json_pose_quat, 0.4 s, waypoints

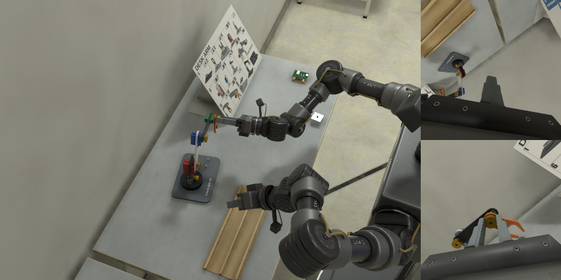R 731 -86 210, 98 22 3, 18 -74 -64, 24. L 509 302 347, 76 7 -64, 43 68 59, 0. Base. Camera 179 1030 1657, 29 -55 -78, -90 -43 -3
{"right": {"position": [0.731, -0.086, 0.210], "rotation": [0.317, -0.678, 0.165, -0.643], "gripper": 0.024}, "left": {"position": [0.509, 0.302, 0.347], "rotation": [0.373, 0.349, 0.836, 0.200], "gripper": 0.000}, "base": [0.000, 0.000, 0.000]}

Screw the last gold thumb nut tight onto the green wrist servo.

{"right": {"position": [0.730, -0.085, 0.211], "rotation": [0.452, -0.625, 0.316, -0.553], "gripper": 0.000}, "left": {"gripper": 0.001}}
